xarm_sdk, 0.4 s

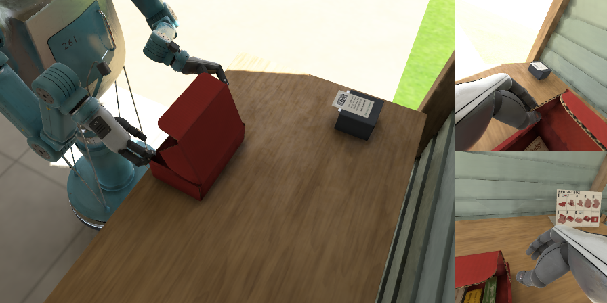R 468 -207 1023, 33 46 -82, 78 -62 -4, 36, tips 15 21 125, 21 72 126, 4 72 126. L 514 88 940, 74 -50 -45, -47 -86 17, 0, tips 15 -38 124, 20 -51 124, 3 -54 125. Base. Camera 854 -567 1689, -26 52 -81, 90 43 0
right.set_servo_cartesian([467.6, -206.5, 1023.4, -177.2, -34.4, 49.9])
right.set_gripper_position(322)
right.move_thumb(15.3, 21.0, 124.8)
right.move_index(20.9, 72.4, 125.7)
right.move_middle(4.1, 72.4, 125.6)
left.set_servo_cartesian([514.0, 88.3, 939.6, 159.2, -60.9, -10.4])
left.set_gripper_position(1)
left.move_thumb(14.8, -37.6, 123.6)
left.move_index(20.4, -51.4, 123.9)
left.move_middle(3.2, -54.0, 125.2)
base.move(0.0, 0.0, 0.0)

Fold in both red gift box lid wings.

right.set_servo_cartesian([468.2, -215.5, 998.2, -168.3, -44.0, 34.2])
right.set_gripper_position(324)
right.move_thumb(15.3, 21.1, 125.0)
right.move_index(20.9, 72.6, 125.8)
left.set_servo_cartesian([513.9, 88.1, 939.3, 158.7, -60.9, -10.0])
left.set_gripper_position(0)
left.move_thumb(13.5, -50.3, 118.9)
left.move_index(20.2, -47.2, 122.2)
left.move_middle(4.3, -44.8, 120.5)
base.move(0.1, 0.1, 0.0)
